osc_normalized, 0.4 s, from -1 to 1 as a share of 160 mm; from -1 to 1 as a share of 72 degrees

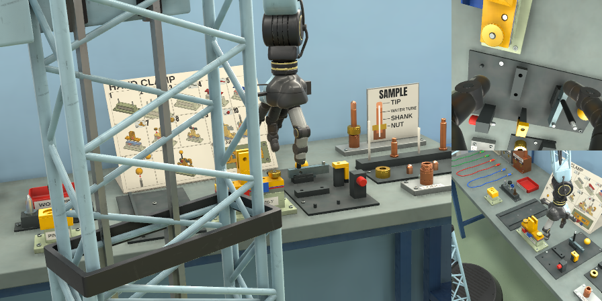R 270 -546 120, 0 2 -100, 98 -21 0, 95, tips 0 -60 176, 30 124 157, 0 59 178, -30 125 157. Camera -952 478 585, 79 -55 -28, -59 -81 -7

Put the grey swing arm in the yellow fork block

[0.126, -0.272, -0.087, 0.001, -0.016, 0.426, -0.57, 0.000, -0.045, 0.001, 0.000, 0.000, 0.000, 0.000, 0.045, 0.001, 0.000, 0.000, 0.000]
